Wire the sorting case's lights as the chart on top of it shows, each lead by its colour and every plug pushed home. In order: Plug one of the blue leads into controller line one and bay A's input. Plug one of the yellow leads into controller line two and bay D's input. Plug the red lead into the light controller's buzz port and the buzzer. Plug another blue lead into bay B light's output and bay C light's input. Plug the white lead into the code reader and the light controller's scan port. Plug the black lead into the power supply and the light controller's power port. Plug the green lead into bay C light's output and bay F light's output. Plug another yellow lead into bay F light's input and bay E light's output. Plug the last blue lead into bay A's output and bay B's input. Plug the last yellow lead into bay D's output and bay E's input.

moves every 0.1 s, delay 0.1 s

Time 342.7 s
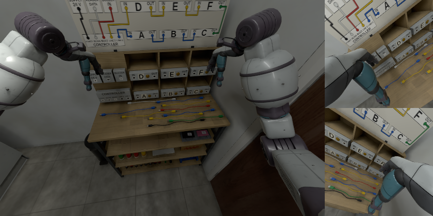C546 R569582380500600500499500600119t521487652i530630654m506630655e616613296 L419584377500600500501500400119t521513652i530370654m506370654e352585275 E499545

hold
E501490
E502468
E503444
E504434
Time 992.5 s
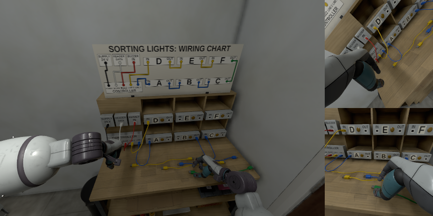C530 R552670357446583515506485599016t521533653i523584655m509554593e586670217 L444633345482598503485500401011t522464653i524420655m509445593e344575269 E500529

R500505506487499501500
R500505505489499501500
R500504504490500501500
R500502502493500501500
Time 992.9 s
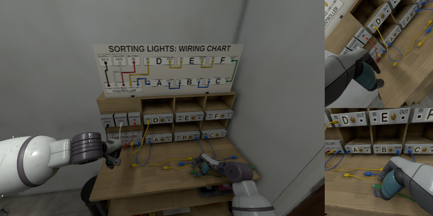C530 R551672358444583500505503600016t521533653i523584655m509554593e588669226 L444634345482598503485500401011t522464653i524420655m509445593e344575268 E500529

R500499502496500500500
hold
hold
hold
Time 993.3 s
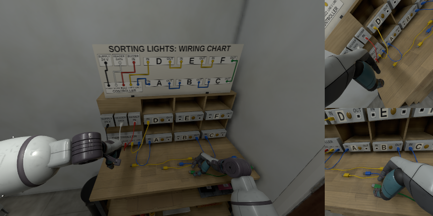C530 R551672359444583497505506600016t521533653i523584655m509554593e589668228 L444634345482598503485500401011t522464653i524420655m509445593e344575269 E500529

R500502500
R500504499501501500500
R500505499501502500500
R500504499501503500500
R500504499501503500500
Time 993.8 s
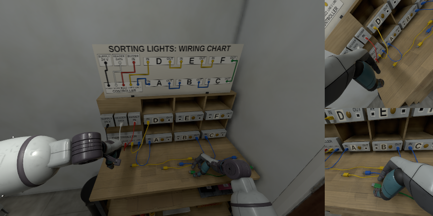C530 R551673359444583499507506600016t521533653i523584655m509554593e587669226 L444634345482598503485500401011t522464653i524420655m509445593e344575268 E500529

R500505499501502500500
R500504500501501500500
R500503500
R500504500
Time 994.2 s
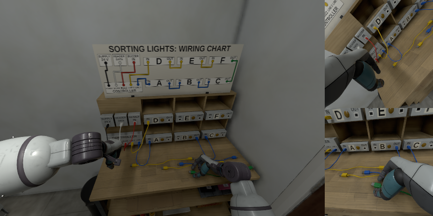C530 R551674359444583502509504599015t521533653i523583655m509554593e586669224 L444633345482598503485500401011t522464653i524420655m509445593e344575269 E500529

hold
R500504500
Ri499501499
hold
hold
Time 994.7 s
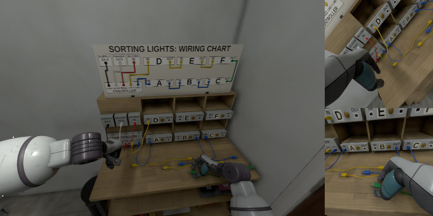C530 R552675359444583503509503600015t521533653i523583654m509554593e586670224 L444634345482598503485500401011t522464653i524420655m509445593e344575269 E500529

Ri499502500
R501504500t500505499i500497500m500500498
R501505500t501510498i501492499m500500496
R500505499t501514497i502487498
Rt500509498i501490498m500500496
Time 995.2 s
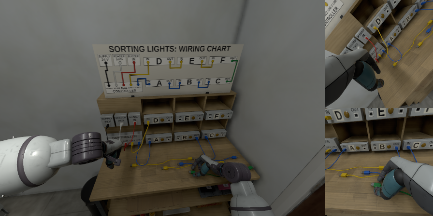C530 R552675359444583503509503600003t523541651i524577653m509554590e586669224 L444634345482598503485500401011t522464653i524420655m509445593e344575269 E500529

R500504499t499503499i500496499m500500496
Rt499496501i499504501m500500496
Rt499493502i499506502m500500496
Rt499496501i499505501m499500500
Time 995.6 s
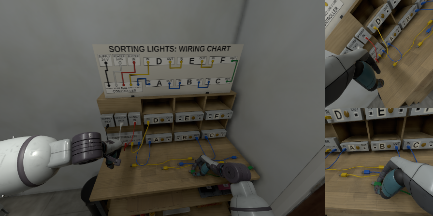C530 R552675359444583502509504599003t523541651i524576653m509554585e586670224 L444634345482598503485500401011t522464653i524420655m509445593e344575269 E500529

Rt499504499i500498499m500500502
Rt500514496i501488496m500500501
Rt501520494i503482494m500501497
Rm500500496
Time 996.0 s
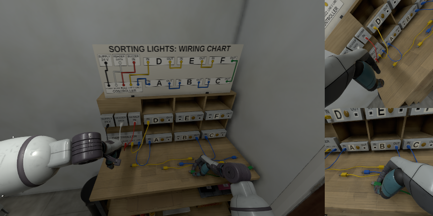C530 R552675358444583502509504599001t524543651i524574653m509554585e586669224 L444634345482598503485500401011t522464653i524420655m509445593e344575269 E500529

Rm500500496
Rm500500497
Rm500501497
Rt500517494i502483494
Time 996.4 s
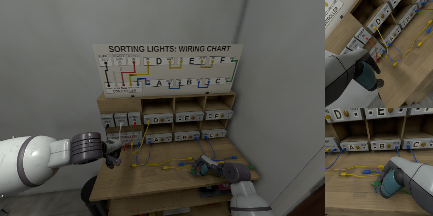C530 R552675358444583502509504599001t524543652i525574653m509555579e586669224 L444633345482598503485500401011t522464653i524420655m509445593e344575269 E500529

hold
R499502500
R500501500
R500500500
hold
R500499500t500515496i502486496m500501499
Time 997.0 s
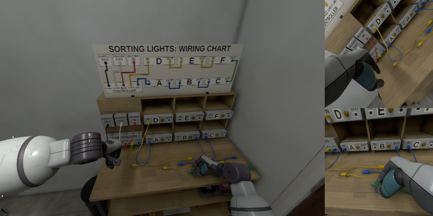C530 R552675358444583502509504599001t523543652i524574653m509555579e586669224 L444633345482598503485500401011t522464653i524420655m509445593e344575268 E500529

R501498500t500507498i501492498
R501496500t500504499i500495499
R502495500
R503495501t501506499i501493498
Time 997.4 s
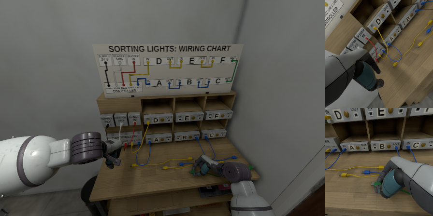C530 R552674358444583502509504599002t522543652i524575654m509556578e587669224 L444633345482598503485500401011t522464653i524420655m509445593e344575269 E500529

R503495501
R502495501
R502495500
R502495500
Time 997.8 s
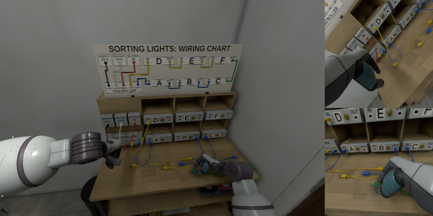C530 R553672359444583502509504599002t522543652i524575654m509556578e588669226 L444633345482598503485500401011t522464653i524420655m509445593e344575268 E500529

R502495500
hold
Rt501507498
hold
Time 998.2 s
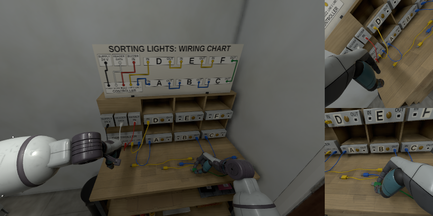C530 R554670359444583502509504599002t522543652i524575654m509556578e588669226 L444633345482598503485500401011t522464653i524420655m509445593e344575268 E500529

hold
R499499500t502508498i501492498
R498499500
R497497501
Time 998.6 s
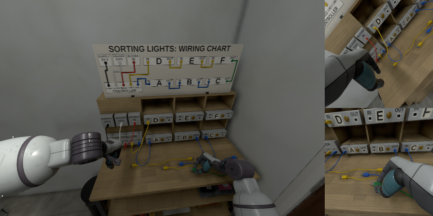C530 R553670359444583502509504599002t522543652i524575654m509556578e588669226 L444633345482598503485500401011t522464653i524420655m509445593e344575269 E500529

R496496502500501501500
R494495504499501501500
R492494504499501501500t501508498i501491498
R490492505499501501500
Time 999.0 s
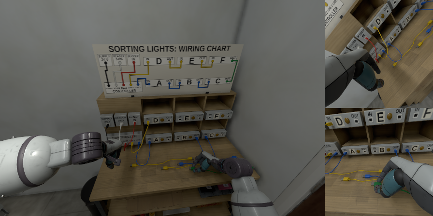C530 R551668360443582502510505599002t522543652i524575654m509556578e587669229 L444633345482598503485500401011t522464653i524420655m509445593e344575269 E500529

R489490505499501501500
R487488506499501502500t502510498i502490497
R487488507499501502500
R491488511499503501500 L501500500
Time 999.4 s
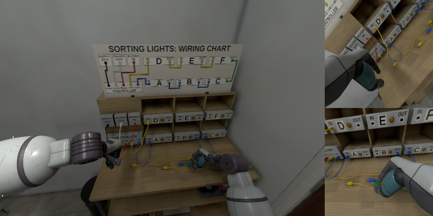C530 R546663363441581502512507599002t523543653i524574655m509556578e584669233 L444633345482598503485500401011t522464653i524420655m509445593e344575269 E500529

R497488516499505501500 L503500500
R504490520500506501500 L505500501500501499500
R508491522500507500500 L508499501500502499500
R510491522500508500500t501510497e504496516 L511498501500502500500
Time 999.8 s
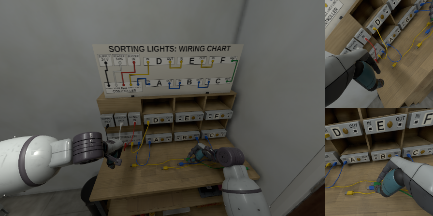C530 R546658370440580506520508598002t523543653i524574655m509556578e581668241 L446633345483599503484500401011t522464653i524420655m509445593e344576270 E500529

R510491522500508500500t501511496i501488496e514493516 L514498502501502500500
R511493522500508500500 L517499502501503500500
R511492522501508499500t501510497i501490497 L520498502501504500500e509502515
R510492522501508499500t502511497i502489497 L523497503501504499500
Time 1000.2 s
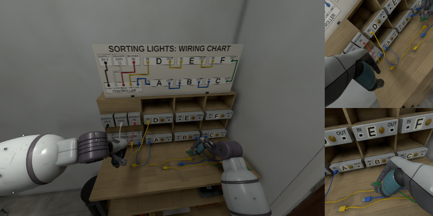C530 R551655380441580513531508595002t523543653i524574654m509556578e584666248 L453632345483598505480502402011t522464653i524420655m509445593e348577275 E500529

R511493521500508500500t502514496i502486495 L525496503502504499500
R515495518500509500500t502512497i502487496 L528498502503506500500
R519497515500509500500t502509498i502490497 L530499502503508501500
R522498512500509499500t502511497i502489497 L532500503504509501500e516506521
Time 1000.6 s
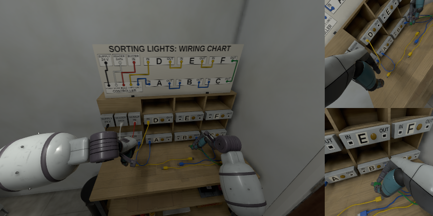C530 R557653388443580519543508590002t523543653i524574654m509556578e582664253 L464631347484598510472505404011t522464653i524420655m509445593e354581284 E500529

R524499510501509499500t501510497i501490497 L532501504505509501500
R525499510501509500500 L531502504505509501500
R525500510500509500500 L531503504504509501500
R524498510500509500500 L531502504505509501500e518507518
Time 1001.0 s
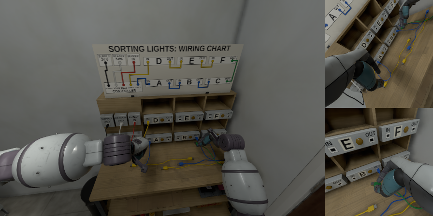C530 R568652393446580527554508584002t523543653i524574655m509556578e582664255 L478632349484597518459510409011t522464653i524420655m509445593e362584292 E500529

R524499510500509499500 L532502504505509500500
R524499510500509499500 L532502504505509500500
R524499510500509500500 L531502504505510501500
R524498511500509500500 L531503504505510501500e519505516
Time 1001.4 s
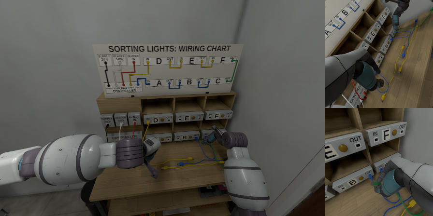C530 R578651398450580533564508576002t523543653i524574655m509556578e583663258 L491633351485595527447516417011t522464653i524420655m509445593e370587299 E500529

R523498512500509499500 L531503505505509501500
R523498511500509499500t502511496i502488496 L530504507505509500500
R524498509501510500500 L528505510505510500500
R524500508500510500500t502510497i502490497 L525506513505511500500e512502508
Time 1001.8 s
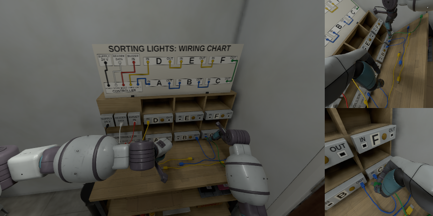C530 R589650402455580540574508567002t523543653i524574654m509556578e582661261 L504634354488593536436521426011t522464653i524420655m509445593e378590305 E500529

R523502508500510499500t501511497i501489496 L524507515505510499500
R524502508500511499500t501514496i502486495 L523507517505510499500
R524506507500512500500t502517495i503484494e500499504 L523509518505511499500
R524505507500512500500t502519494i503482494e507498503 L523508519505511499500
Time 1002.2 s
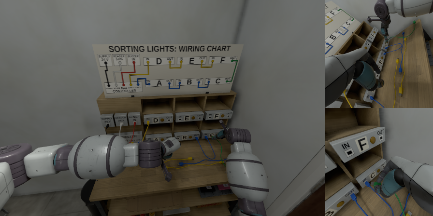C530 R599652406462580546583508555001t523543653i524573654m509556578e582660264 L515637361494590544425525438011t522464653i524420655m509445593e383591309 E500529

R524506506500512499500t502518494i503483494e508497503 L524508518505511499500
R524506506500512499500t501510497i501490497e509496502 L525507517505511499500
R524507505500512499500t501511497i501489496 L524506517505510498500
R524507505500513500500t501510497i501490497 L524506517505510498500
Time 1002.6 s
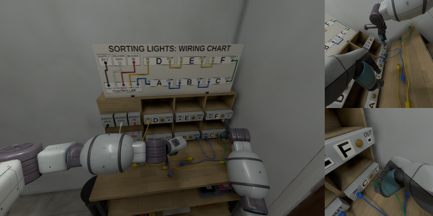C530 R610654409471580552592508539002t523543653i524574654m509556578e585659266 L526640369502586550417530452011t522464653i524420655m509445593e389592312 E500529

R522508506500513500500t501511497i502489496 L523508518505511499500e513500508
R521507507500512499500t501514496i502486496 L523508519505511499500
R520508508500511499500t502516495i503484495e498496510 L522507520505510499500
R516512509500510500500t502519493i503481493 L522507521505510498500
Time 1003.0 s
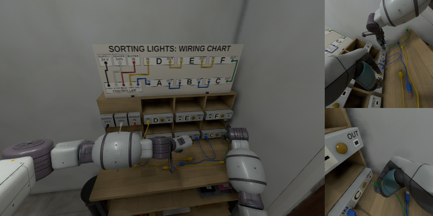C530 R620658411480580556597508523001t523543653i524574655m509556578e583657269 L536643377511583555411533468011t522464653i524420655m509445593e395592316 E500529

R512513511500509500500t502517494i503483493 L520507523505510498500
R508511511500508499500t502513496i502486495 L518508524505510498500
R507510510500506499500t502516495i503484494e504494507 L516510525504510499500
R505509509500504499500t502519494i503482494 L516511525504509499500
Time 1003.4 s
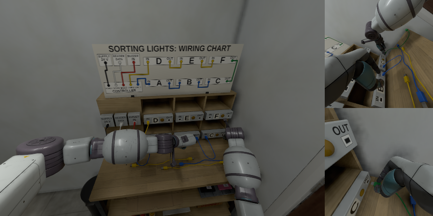C530 R624663416487580558599508512001t523543653i524574654m509556578e582655273 L545647387520579558408536483011t522464653i524420655m509445593e402591319 E500529

R505506508500503500500t502516495i503484495 L517511525505509498500
R502506507t502514495i502486495e505496505 L517513523504509498500
R501503507500501500500t501509498i501490497e510496503 L515512524504509498500
R501501505 L515509523504508499500
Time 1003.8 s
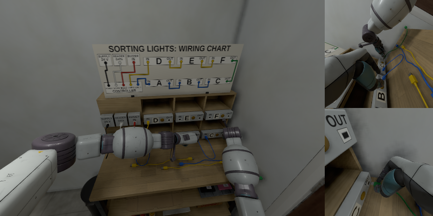C530 R626665419488580558599508509001t523543653i524574654m509556578e585653276 L553651397530574560408539498011t522464653i524420655m509445593e411590323 E500529

R500501502t501510497 L514511520503506499500
L512510518502504499500
R500500500 L510511515
R500500500 L508510513501501500500
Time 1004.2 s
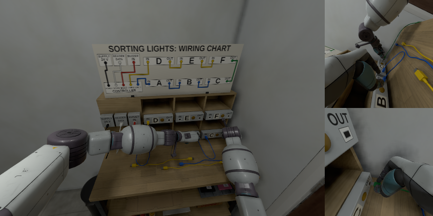C530 R626665420489580558599508509002t523543653i524574654m509556578e585653276 L558656405535572560408540505011t522464653i524420655m509445593e420590326 E500529

L506509510
L503505506
hold
hold
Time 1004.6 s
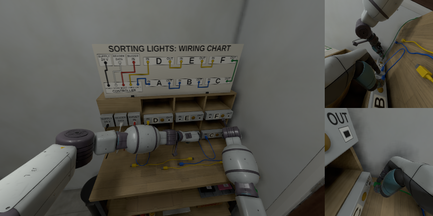C530 R626665420488580558599508509002t523543653i524574654m509556578e585653276 L560658408535572560408540506011t522464653i524420655m509445593e423590327 E500529

hold
hold
hold
L502503503
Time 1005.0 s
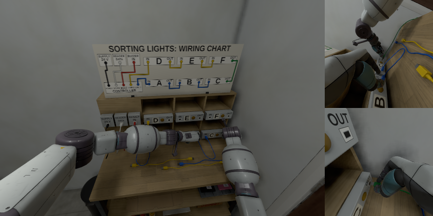C530 R626665420488580558599508509002t523543653i524574654m509556578e585653276 L560658408535572560408540506011t522464653i524420655m509445593e423591327 E500529

L503505504
L503504504
L502502502
hold
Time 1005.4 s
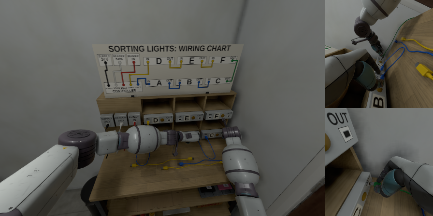C530 R626665420488580558599508509002t523543653i524574654m509556578e585653276 L561660409535572560408540506011t522464653i524420655m509445593e425591327 E500529

L500501500
hold
hold
R500500501499500500500
R500500502498500500500
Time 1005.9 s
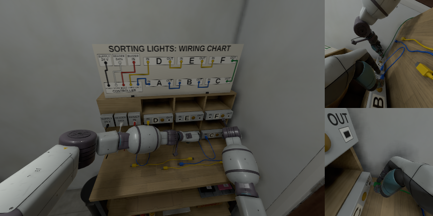C530 R626665420488581558599508509002t523543653i524574654m509556578e585653276 L561660409535572560408540506011t522464653i524420655m509445593e425591327 E500529

R501499503497499500500
R501499503497499500500
R501499503497499500500
R500500503497499500500
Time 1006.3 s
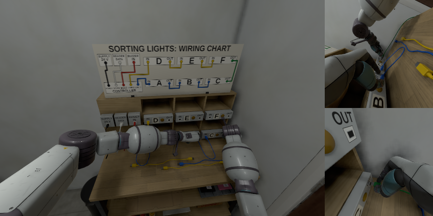C530 R626665421488583555599508510002t523543653i524574654m509556578e585651279 L561660409535572560408540506011t522464653i524420655m509445593e425591327 E500529

hold
hold
hold
R500500501
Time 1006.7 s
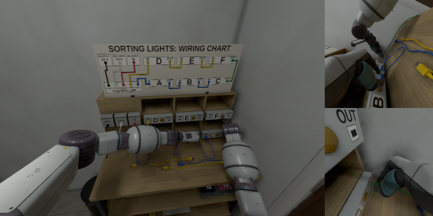C530 R626665421487584553599508510002t523543653i524574654m509556578e586650280 L561660409535572560408540506011t522464653i524420655m509445593e425591327 E500529

hold
R499500502
R499500502
Rt502511497i502488496
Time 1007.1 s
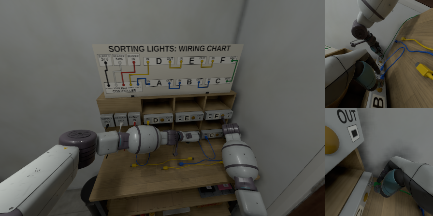C530 R626665422488584553599508510002t522543653i524574654m509556578e586650281 L561660409535572560408540506011t522464653i524420655m509445593e425591327 E500529

R500501502t502513496i502486495
R500501503t503516495i503483494
R500501503t503519494i503481493
R499502503t504521493i504479492
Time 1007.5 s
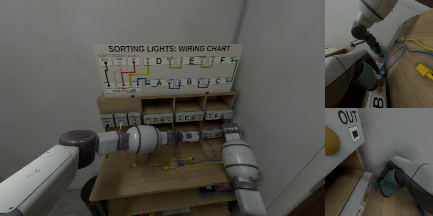C530 R626665422488584553599508510001t522543653i524573654m509556578e586650281 L561660409535572560408540506011t522464653i524420655m509445593e425591327 E500529

R499502503t504523492i504477491
hold
hold
R499502503
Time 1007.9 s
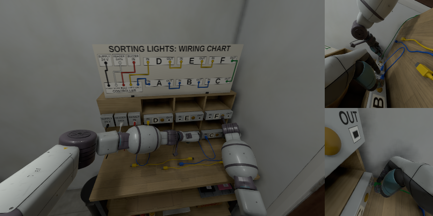C530 R626665423488584553599508510001t522543653i524573654m509556578e585650281 L561660409535572560408540506011t522464653i524420655m509445593e425591327 E500529

hold
hold
R500502502
hold
R500501501
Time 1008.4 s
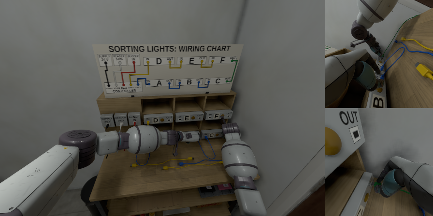C530 R626665423488584553599508510001t522543653i524573654m509556578e586650281 L561660409535572560408540506011t522464653i524420655m509445593e425591327 E500529

R499501500
R499501499
Rt503516495i503484494
Rt502513496i502486495
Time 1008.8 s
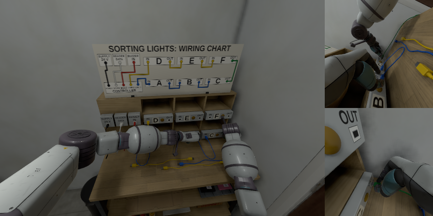C530 R626665422488584553599508510000t523544653i524572654m509556578e585650280 L561660409535572560408540506011t522464653i524420655m509445593e425591327 E500529

Rt501508498i501491497
hold
hold
hold
